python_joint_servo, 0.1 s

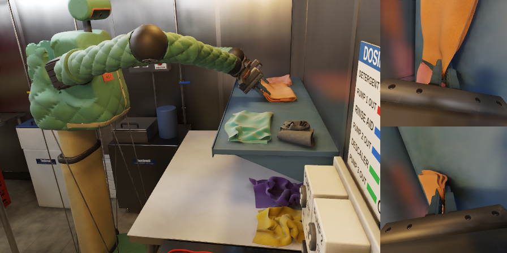R joints 105 24 -112 101 -129 59 -5, 907 40 1280, 72 11 -68, -67 -11 -73, 7. L joints 80 54 -80 111 44 -70 -26, 885 266 1279, 73 1 -68, -68 -1 -73, 9. Torso joints 900. Base. Camera 1004 -1344 1646, -30 89 -34, 95 29 -8
right.servo_j([1.839, 0.422, -1.949, 1.764, -2.251, 1.031, -0.080])
right.gripper.move(0.007)
left.servo_j([1.403, 0.941, -1.397, 1.944, 0.769, -1.216, -0.458])
left.gripper.move(0.009)
torso.move(0.900)
base.move(0.000, 0.000, 0.000)

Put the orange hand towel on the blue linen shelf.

right.servo_j([1.839, 0.424, -1.949, 1.769, -2.248, 1.034, -0.080])
right.gripper.move(0.005)
left.servo_j([1.402, 0.940, -1.398, 1.946, 0.774, -1.222, -0.458])
left.gripper.move(0.004)
